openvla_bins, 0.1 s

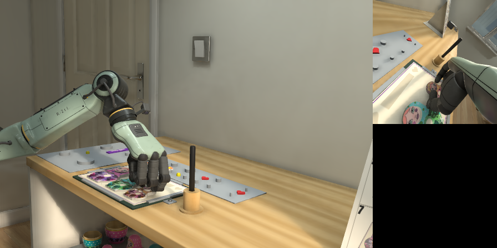R -90 154 956, -2 98 17, 68 14 -72, 14, tips 22 32 129, 23 78 131, 8 52 87, -13 49 77. Camera 1140, 3 -98 -18

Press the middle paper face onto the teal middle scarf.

128 128 128 128 128 128 50 128 128 128 128 128 128 128 128 129 128 128 129
